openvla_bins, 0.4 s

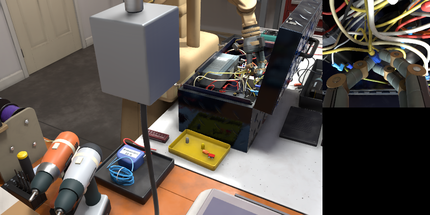R 330 -118 1069, 21 96 16, 80 -27 53, 0, tips 0 -9 122, 10 9 123, -10 1 122. Camera 647, -5 -84 -54

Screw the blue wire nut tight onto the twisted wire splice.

128 128 128 128 128 128 11 128 124 129 128 132 129 128 131 128
